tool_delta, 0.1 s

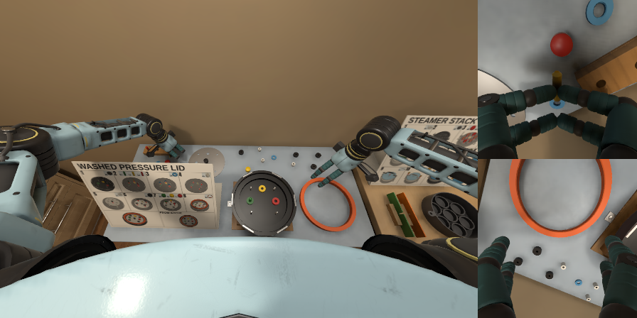R 335 525 244, 0 100 0, -88 0 -48, 112, tips 19 -66 131, 19 66 131, -19 66 131, -19 -66 131. L -303 651 408, 8 99 10, -80 0 60, 0, tips 19 8 109, 19 -9 109, -19 -7 108, -19 7 108. Base. Head 0 60. Camera 680, 0 87 49, 100 0 0

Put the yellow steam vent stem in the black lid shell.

R500500500t500500500i500500500m500500500r500500500 L507521498497500480499t500499499i500502499m500501499r500499499 B500500500
